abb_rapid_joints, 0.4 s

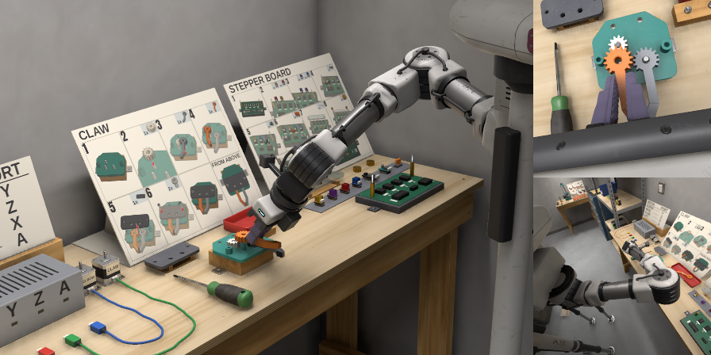R joints 12 102 -103 127 52 -77 -79, 621 343 81, 58 24 -78, 38 -93 0, 11. Torso joints 665. Camera -815 1041 796, 84 -42 -35, -46 -89 -3
MoveAbsJ [12.2,101.6,-102.7,126.6,52.3,-77.0,-78.7], vmax, fine, tool0;
g_MoveTo 10.7;
Set_torso [664.9];

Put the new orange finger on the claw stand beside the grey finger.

MoveAbsJ [12.1,101.2,-103.1,126.4,51.9,-77.2,-78.3], vmax, fine, tool0;
g_MoveTo 0.0;
